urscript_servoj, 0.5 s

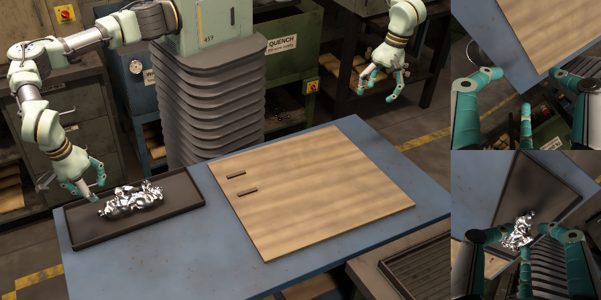R joints 106 89 -110 84 -106 101 -28, 369 -577 114, 5 25 -97, -99 16 -1, 44, tips 0 -30 147, 26 15 147, -26 15 147. L joints 101 48 -100 85 -100 100 -96, 536 267 182, -5 -25 -97, -18 -95 26, 84, tips 0 50 147, 43 -25 147, -43 -25 147. Torso joints 381. Camera 1253 -711 921, -65 40 -64, 55 83 -4
servoj([1.8471, 1.5446, -1.9228, 1.4632, -1.8466, 1.7637, -0.4969]) # right
rq_move(176) # right
set_thumb([0.000, -0.030, 0.147]) # right
set_index([0.026, 0.015, 0.147]) # right
set_middle([-0.026, 0.015, 0.147]) # right
servoj([1.7687, 0.8373, -1.7439, 1.4831, -1.7367, 1.7405, -1.6822]) # left
rq_move(105) # left
set_thumb([0.000, 0.050, 0.147]) # left
set_index([0.043, -0.025, 0.147]) # left
set_middle([-0.043, -0.025, 0.147]) # left
set_torso([0.381])

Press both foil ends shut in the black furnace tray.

servoj([1.9311, 1.5569, -1.8369, 1.5209, -2.0770, 2.0057, -0.5325]) # right
rq_move(132) # right
set_thumb([0.000, -0.041, 0.147]) # right
set_index([0.035, 0.021, 0.147]) # right
set_middle([-0.036, 0.021, 0.147]) # right
set_middle([-0.044, -0.025, 0.147]) # left
